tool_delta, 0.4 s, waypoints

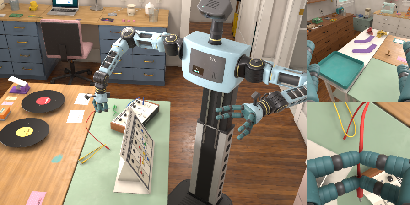R -280 1127 1629, -9 100 -5, -46 0 89, 0, tips 19 -5 109, 19 7 109, -19 7 109, -19 -6 109. L 297 743 1022, -88 15 -44, -45 0 89, 112, tips 19 66 131, 19 -66 131, -19 -66 131, -19 66 131. Base. Camera 1374, 1 54 84, 100 -2 0

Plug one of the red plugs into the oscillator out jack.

R503503453501503493500t500509492i500485487m500486488r500514488 L500500499500500500500 B500500500
